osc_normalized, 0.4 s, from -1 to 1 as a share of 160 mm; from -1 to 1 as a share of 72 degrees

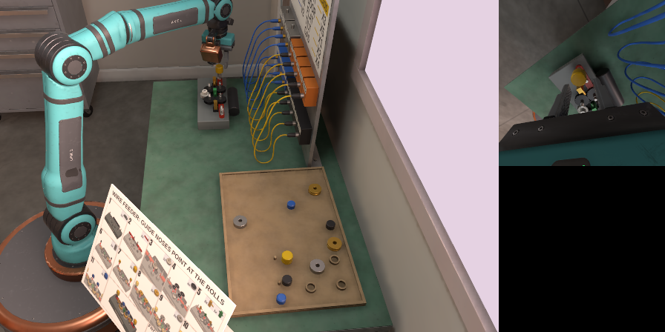R 730 218 127, 0 0 -100, 77 -64 0, 42. Base. Camera 193 -1101 1018, 32 63 -71, 90 -44 2

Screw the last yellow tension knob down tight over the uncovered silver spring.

[-0.236, -0.524, 0.018, -0.001, 0.002, 0.154, 0.24, 0.000, 0.000, 0.000]
